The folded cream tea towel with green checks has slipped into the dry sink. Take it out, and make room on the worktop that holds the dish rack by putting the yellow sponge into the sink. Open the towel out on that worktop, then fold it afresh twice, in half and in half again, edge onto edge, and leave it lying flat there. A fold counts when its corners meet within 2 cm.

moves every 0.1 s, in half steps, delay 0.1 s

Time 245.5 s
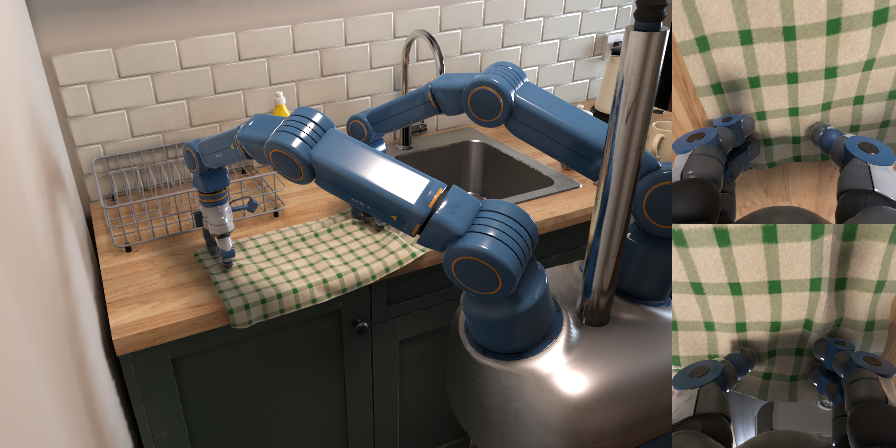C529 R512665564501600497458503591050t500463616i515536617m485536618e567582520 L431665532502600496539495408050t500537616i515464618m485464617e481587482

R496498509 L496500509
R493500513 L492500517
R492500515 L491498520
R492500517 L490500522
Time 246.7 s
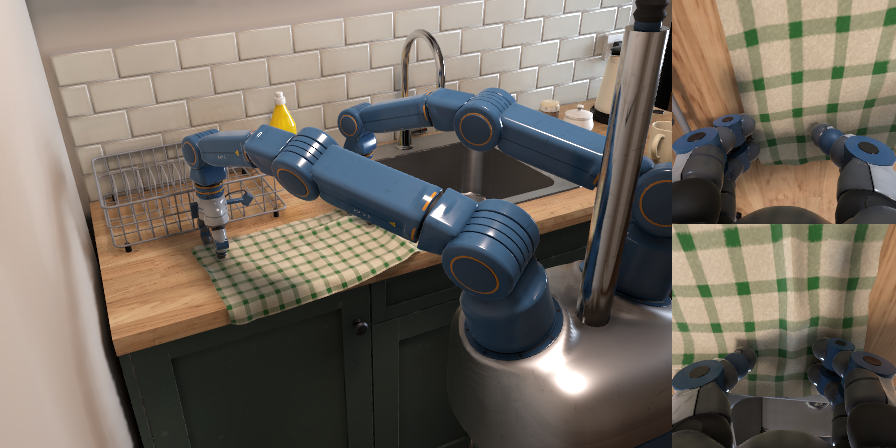C529 R507665574502600497458503591050t500463616i515536617m485536618e565598527 L425665544496600500539502408050t500537616i515464618m485464617e483599491

hold
hold
hold
hold
hold
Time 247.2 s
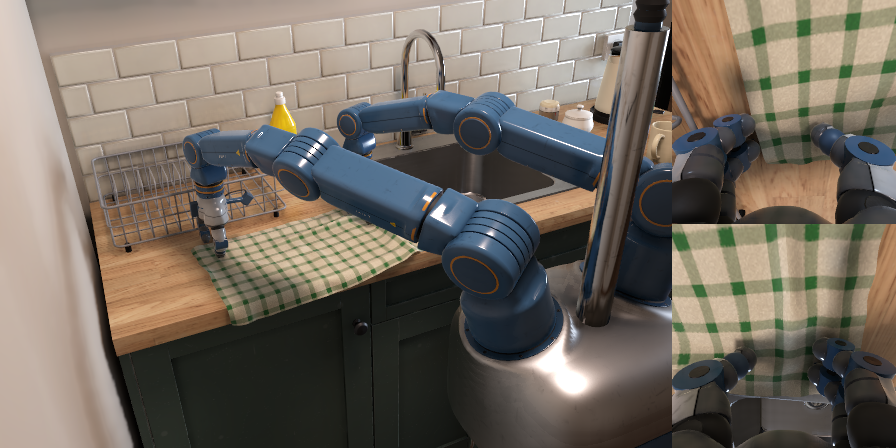C529 R507665574501600497458503591050t500463616i515536617m485536618e565598527 L425665545495600501539502408050t500537616i515464618m485464617e483600491

hold
R501488496 L506490493
R504476491 L512480486
R509464482 L527476474499500498500
R515458473 L546478462497500495500e501424453
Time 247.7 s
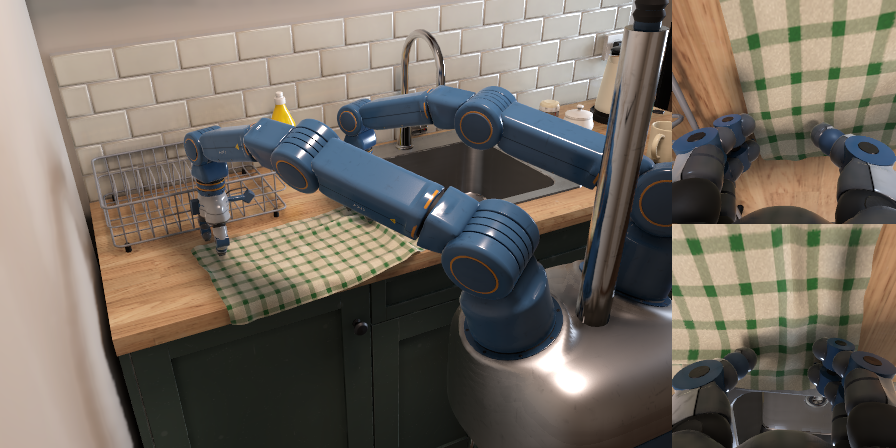C529 R507661573501600497458503591050t500463616i515536617m485536618e566595526 L427662543496600500539502408050t500537616i515464618m485464617e483595489

R525466457 L559488453497500495500e503422447
R535480441498502500500e517414455 L563500452496500493500
R542490430 L550512463
R545494427496502499500 L530520477499500496500
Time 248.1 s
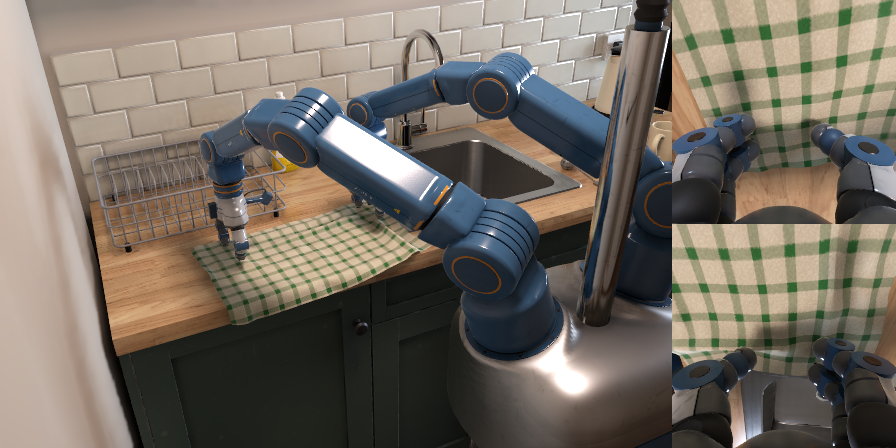C529 R515655560501600497459503591050t500463616i515536617m485536618e570573516 L440661532500600498539498408050t500537616i515464618m485464617e484577477

R545496427 L515520487
R543498426497502497500 L507516496
R545496425497504497500 L501510502
R544496430 L496502509
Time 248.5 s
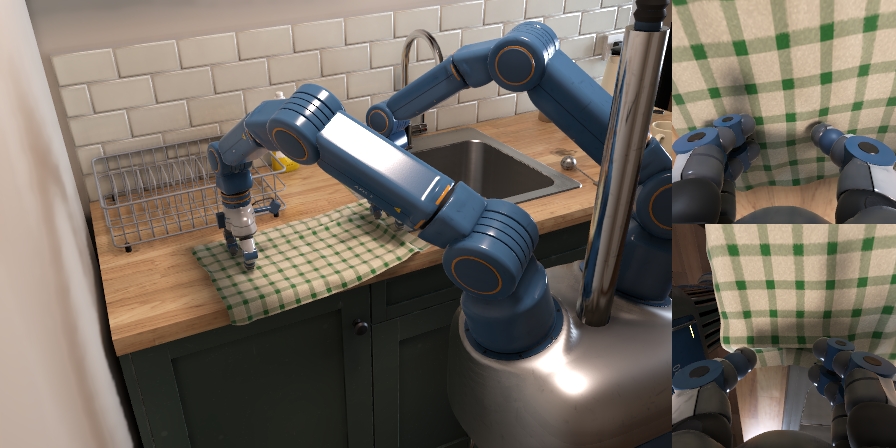C529 R525655543502600494461506592050t500463616i515536617m485536618e577560507 L442665531501600498539497408050t500537616i515464618m485464617e484577477

R534498446 L491500518
R521498464 L490500524
R509500482 L490500524
L488500524
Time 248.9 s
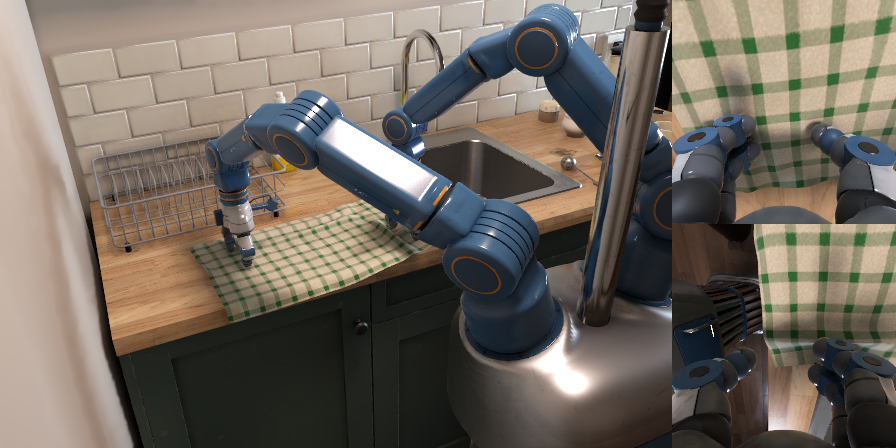C529 R530654535502600494461506592050t500463616i515536617m485536618e580555503 L440665536501600497539497408050t500537616i515465618m485464617e483581481

L488500524
R500498500498502500500 L490500522
L494500517
L495500511i501499500
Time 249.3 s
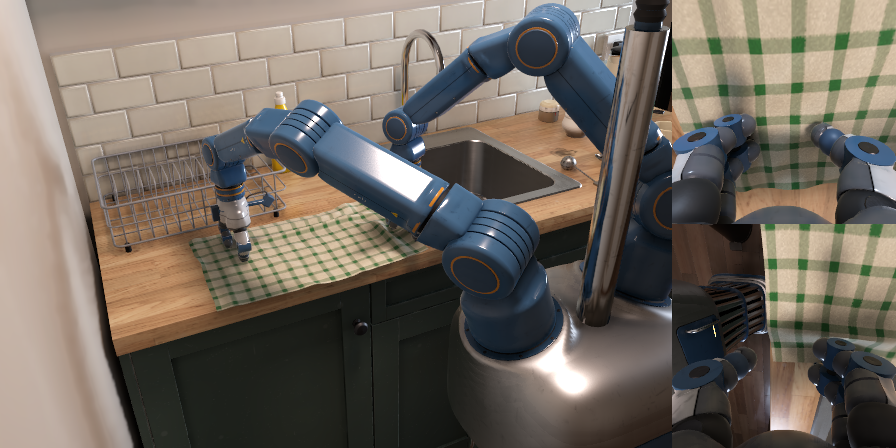C529 R530654534502600493462507592050t500463616i515536617m485536618e580555503 L438665540501600497539497408050t500537616i515465618m485465617e483586485

L497500505
hold
hold
R498502501 L500492498
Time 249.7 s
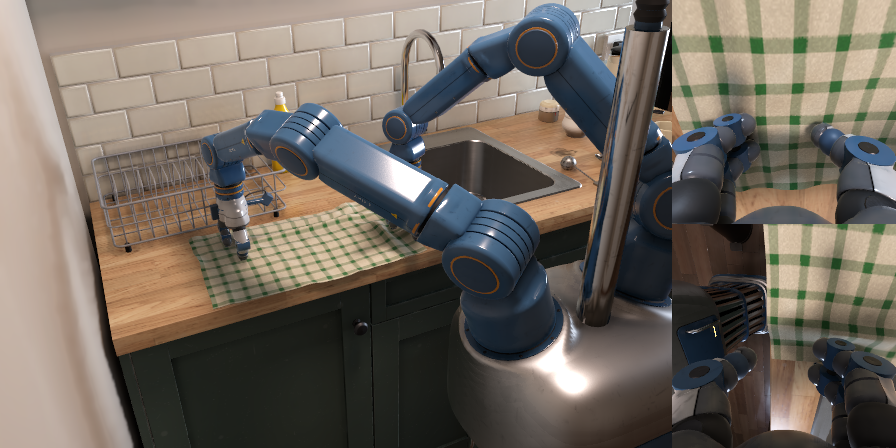C529 R530654535502600493462507592050t500463616i515536617m485536618e580555503 L437665541501600497539497408050t500537616i516465617m485465617e483587485

R491502504502500500500 L499486494i500498500
R482502508504500501500 L500478484i500499500
R475504510504498501500 L500474473
R472506512504498501500 L500476459502500500500
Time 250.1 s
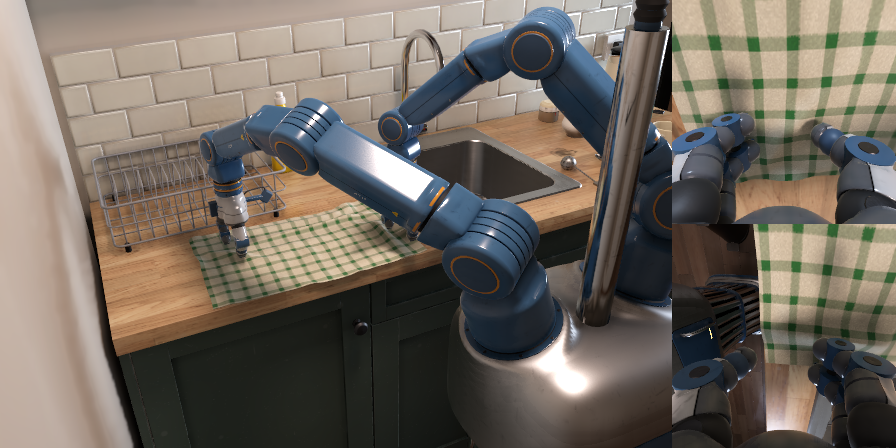C529 R526655536502600495461505592050t500463616i515536617m485536618e578557503 L437661538501600498539497408050t500537616i516464617m485465617e484583482

R472506512505500503500 L499486446504500501500i500501500
R472504512505500503500 L497494435504500501500
R470504511505500503500 L498498432504500501500
R470506513506500501500 L499500436503500503500
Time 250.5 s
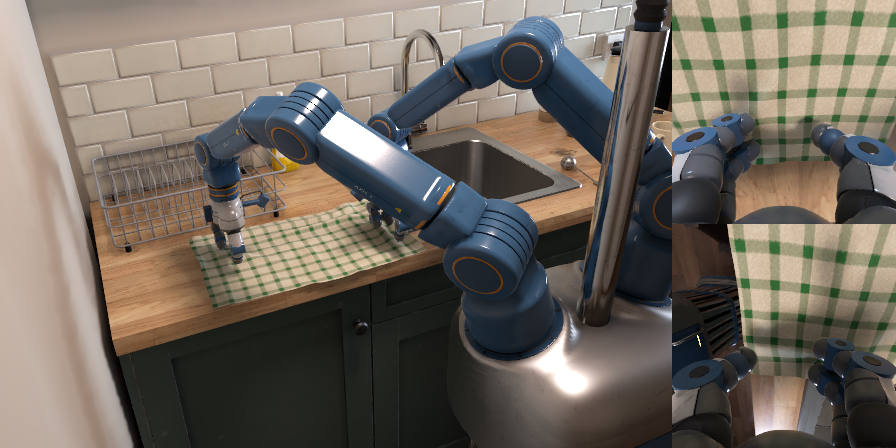C529 R519657539500600499461501592050t500463616i515536617m485536618e574561503 L437659524500600501539501408050t500537616i516464617m485465617e484573471

R472506514506500501500 L499502444503500503500
R474508512 L500506459
R477510509503500503500 L498510473
R482514506 L499514485
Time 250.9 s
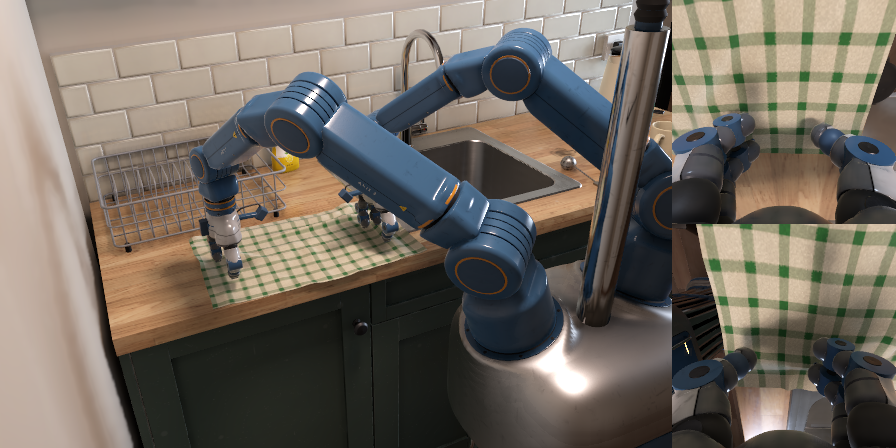C529 R514658542500600502461498592050t500463616i515536617m485536618e571565504 L437660515499600502539503408050t500537616i516464617m485465617e485569465

R486514505 L500516492
R493518502 L499518496
R495518503 L499516498
R498518501 L500512498
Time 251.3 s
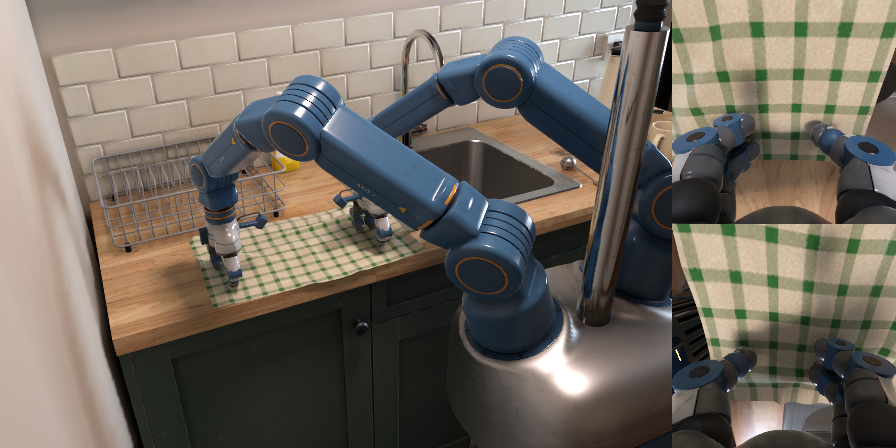C529 R511662543499600503461497592050t500463616i515536617m485536618e568569505 L436664514499600502539502408050t500537616i516464617m485465617e483571465

R500516500 L500508500
R500512500
R500508500
hold
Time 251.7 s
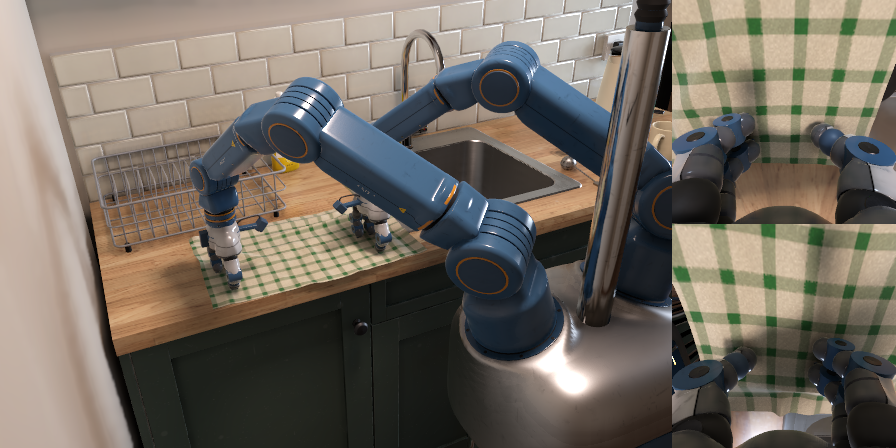C529 R511665543499600503461497592050t500463616i515536617m485536618e567570505 L436665514499600502539502408050t500537616i516464617m485465617e483571465

L500504500502500500500t500501500
hold
hold
R504504499 L504502499t500501501
R509504498 L509502498
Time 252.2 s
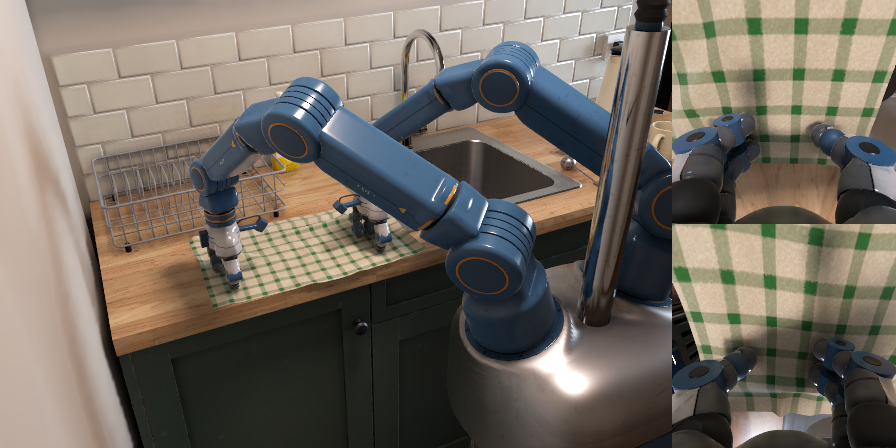C529 R511665543499600502461497592050t500463616i515536617m485536618e567570506 L437665514499600502539503408050t500537615i516464617m485465617e483571465

R517504498 L515502496
R523504497 L522504493
R526504496 L525504492
R526504496 L525504492
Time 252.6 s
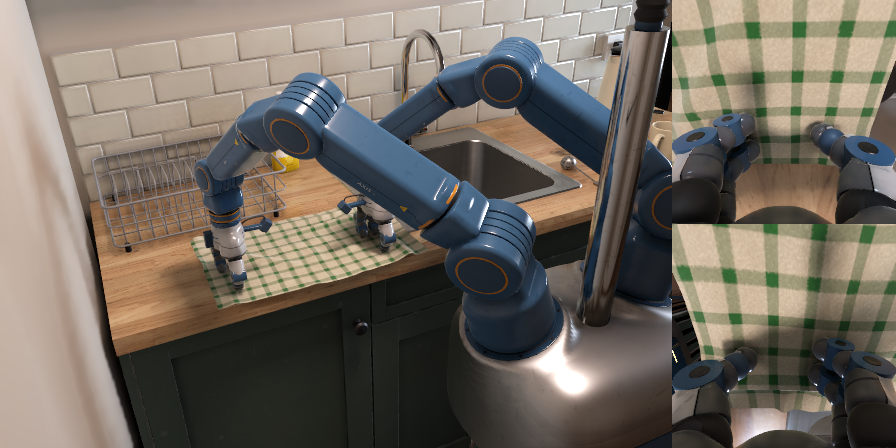C529 R514665542499600502461497592050t500463616i515536617m485536618e569568505 L439665513498600502539503408050t500537616i516464617m485465617e485569464

R525504498 L524504494
R525504498 L524504494
R526504496 L524504494t500502500
R526502496t500498501 L524504494
